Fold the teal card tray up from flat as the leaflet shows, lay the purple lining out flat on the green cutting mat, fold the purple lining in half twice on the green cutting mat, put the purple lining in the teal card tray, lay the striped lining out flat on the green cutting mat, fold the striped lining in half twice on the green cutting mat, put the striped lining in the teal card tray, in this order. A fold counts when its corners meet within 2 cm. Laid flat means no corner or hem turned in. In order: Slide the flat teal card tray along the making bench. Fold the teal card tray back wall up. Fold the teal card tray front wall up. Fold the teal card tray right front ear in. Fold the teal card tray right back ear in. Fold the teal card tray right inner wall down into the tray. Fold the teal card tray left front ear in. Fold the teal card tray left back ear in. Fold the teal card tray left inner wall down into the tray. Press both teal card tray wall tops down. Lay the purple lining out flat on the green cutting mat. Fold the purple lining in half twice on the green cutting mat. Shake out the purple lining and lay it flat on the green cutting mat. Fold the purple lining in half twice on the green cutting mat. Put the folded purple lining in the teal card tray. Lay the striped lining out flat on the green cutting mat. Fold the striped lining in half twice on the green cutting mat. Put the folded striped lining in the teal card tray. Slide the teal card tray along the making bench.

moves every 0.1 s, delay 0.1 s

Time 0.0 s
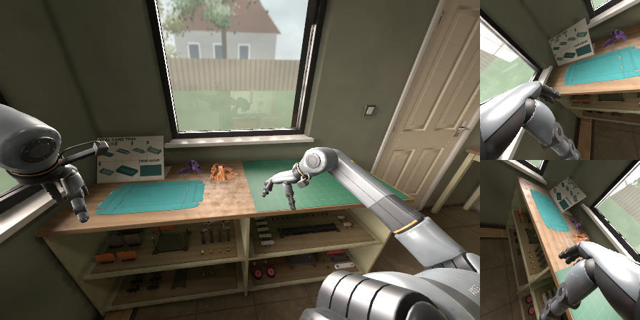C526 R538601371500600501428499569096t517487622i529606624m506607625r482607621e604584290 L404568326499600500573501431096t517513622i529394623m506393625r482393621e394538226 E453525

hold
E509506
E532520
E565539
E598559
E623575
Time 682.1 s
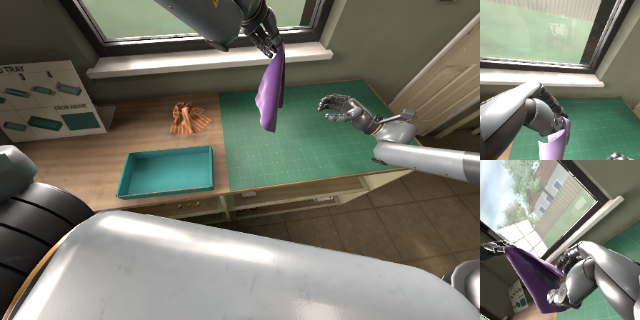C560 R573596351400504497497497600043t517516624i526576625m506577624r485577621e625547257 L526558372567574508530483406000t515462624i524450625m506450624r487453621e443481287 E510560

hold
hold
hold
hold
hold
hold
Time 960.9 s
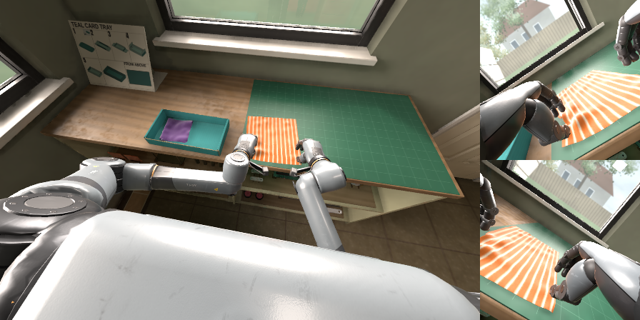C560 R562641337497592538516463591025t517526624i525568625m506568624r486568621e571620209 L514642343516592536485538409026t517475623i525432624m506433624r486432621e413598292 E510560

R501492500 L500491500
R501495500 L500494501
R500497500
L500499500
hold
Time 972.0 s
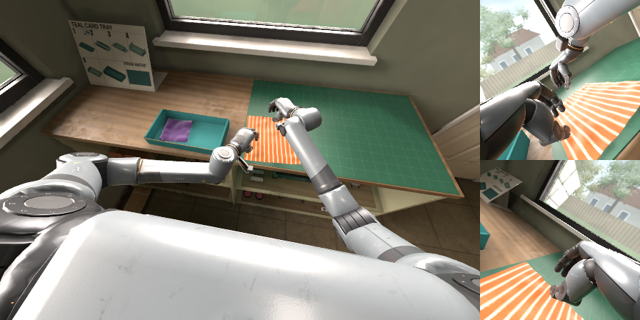C560 R541637385479590538481458589026t516526623i525568625m506568624r486568621e576614260 L514641350529586541466549420027t517475623i525432624m506433624r486432621e406592292 E510560

R518499476499508499500 L503497504499495501500
R517500474500508500500 L503497504498495501500
R515501473500508500500 L503496504498495501500
R514502472500508499500 L503496504498495501500
R514502472500508499500 L502497504498494501500
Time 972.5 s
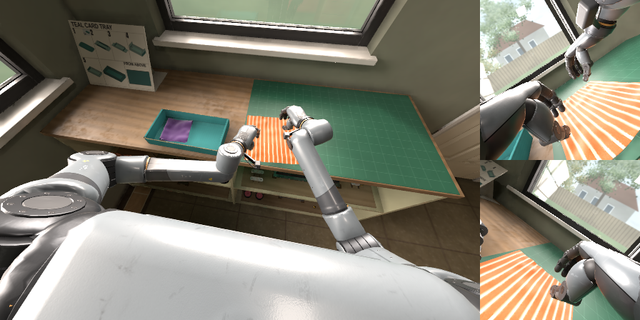C560 R551636370487590540496459591026t516526623i525568625m506568624r486568621e576620242 L515639352524588540474546415027t517475623i525432624m506433624r486432621e411594294 E510560

R514502472500509500500 L503497504498494501500
R515502473499509500500 L503497504498495501500
R514502474499508499500 L503497504498495501500
R512502476500507499500 L502497504499496501500e508500505
R510501479500506499500 L502498503499496501500
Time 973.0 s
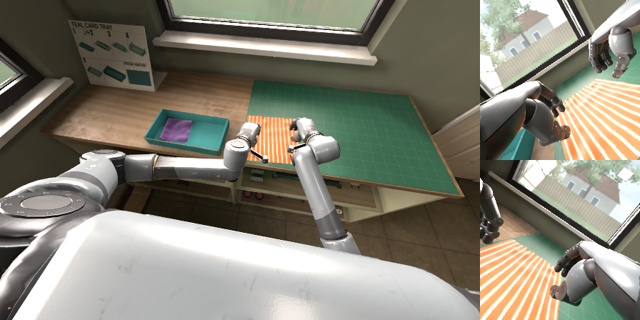C560 R559636357493591542509459591026t516526623i525568625m506568624r486568621e572622229 L517638354519590539481542411027t517475623i525432624m506433624r486432621e415596296 E510560

R508501483500505500500 L501499502499497501500
R506501487500504500500 L501499502499498500500
R503501493 L501498501
hold
R500500500
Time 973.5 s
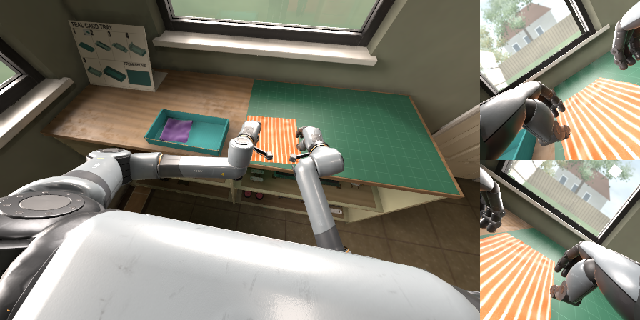C560 R563637349497590543516458589026t516526623i525568625m506568624r486568621e568623221 L517637356516591538485541410027t517475623i525432624m506433624r486432621e417596297 E510560

R500500500
hold
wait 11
R500502500 L500502500
R500505500 L499505500
R500508500e503500499 L498508499
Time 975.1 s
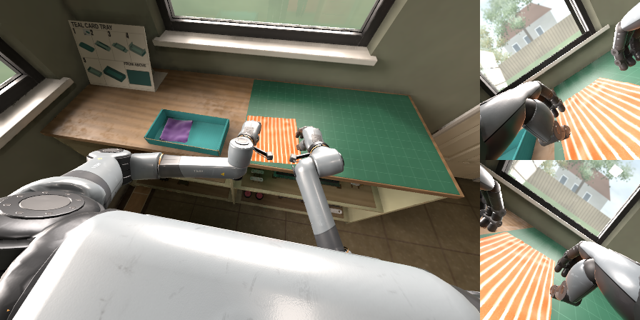C560 R563638349497591542516459590026t516526623i525568625m506568624r486568621e568623221 L517637355516591538485541410027t517475623i525432624m506433624r486432621e417596297 E510560

R500509500 L498510498
R501511500e503499499 L497512498
R501514501 L497513498
R500515501e505499499 L497514498
R500514500 L497514498
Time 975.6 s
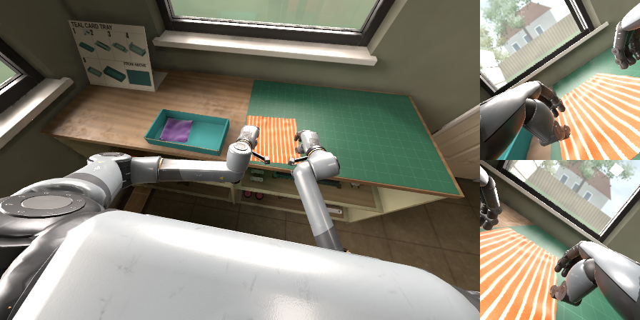C560 R563645349497591542516459590026t516526623i525568625m506568624r486568621e570622220 L516644355516591538485541410027t517475623i525432624m506433624r486432621e417598295 E510560

R501512500 L497513499e500501499
R501511500 L497511498
R500508500 L498508499
R500506500 L499505499
hold
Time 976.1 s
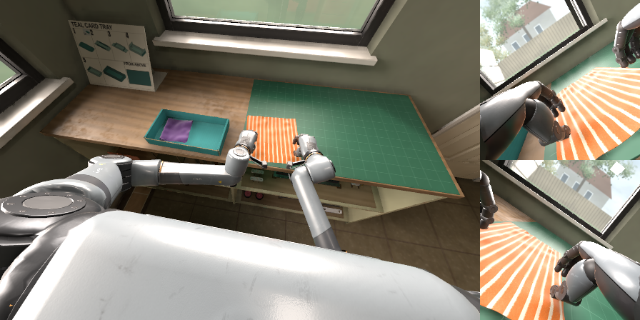C560 R563650349497591542516459590026t516526623i525568625m506568624r486568621e569622219 L515649354516591539485541410026t517475623i525432624m506433624r486432621e417599294 E510560

L499501500
R500500500
L500500500
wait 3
L501500500
hold
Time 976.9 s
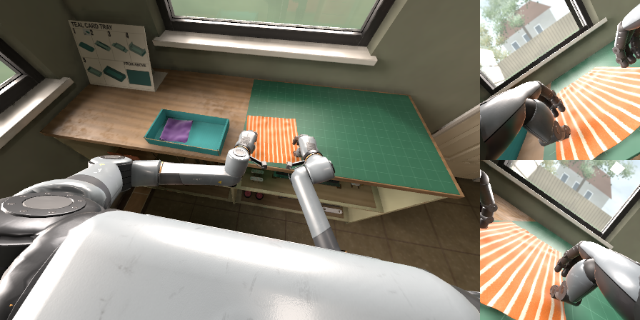C560 R563650349497591542516459590026t516526623i525568625m506568624r486568621e569622219 L515650354516591538485541410026t517475623i525432624m506433624r486432621e417599294 E510560

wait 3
R500501501 L500501500
R500502501 L500502501
R500502501
R500502501 L501501501
R500502501 L501502500
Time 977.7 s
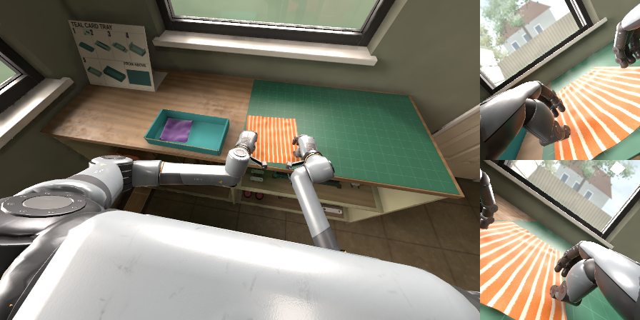C560 R563651350497590542516458590025t516526623i525568625m506568624r486568621e568622220 L515650354516591538485541410026t517475623i525432624m506433624r486432621e417599294 E510560

hold
R500502501t500499501 L500502501
R500502500 L500502501
R500502499 L500502500
R500503498 L501502499t500501501
